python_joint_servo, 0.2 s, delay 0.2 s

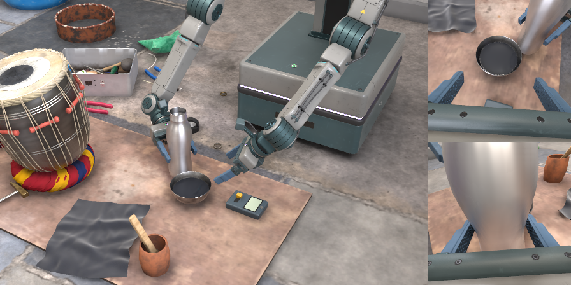R joints 29 12 9 106 -68 -138, 594 -240 92, 52 80 -31, 84 -55 0, 80. L joints 31 -12 35 39 -58 -91, 643 -58 148, 14 -69 -71, -98 -21 0, 110. Torso joints 287. Camera 1726 506 1137, -70 -39 -59, -49 87 0
right.servo_j([0.511, 0.217, 0.152, 1.843, -1.182, -2.404])
right.gripper.move(0.080)
left.servo_j([0.543, -0.217, 0.614, 0.674, -1.017, -1.594])
left.gripper.move(0.110)
torso.move(0.287)

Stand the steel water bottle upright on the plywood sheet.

right.servo_j([0.520, 0.217, 0.132, 1.846, -1.186, -2.414])
right.gripper.move(0.110)
